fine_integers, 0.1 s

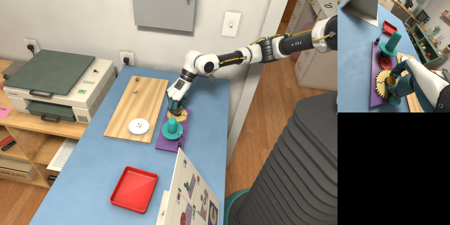R 430 -414 56, 3 1 -100, 87 49 3, 21, tips 15 29 124, 24 65 126, 6 65 125, -10 41 57, -22 41 52. Base. Camera 700 273 783, -22 -67 -71, -95 30 2
43030,-41391,5552,15820,26944,374,2110,1528,2884,12434,2373,6498,12592,620,6490,12492,-1004,4125,5677,-2169,4139,5180,0,0,0

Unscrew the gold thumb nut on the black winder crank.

43098,-41414,5524,10285,29563,433,627,1548,4264,12052,2309,5634,12293,611,6000,12356,-1043,4256,5601,-2162,4168,5104,-8,-1,-3
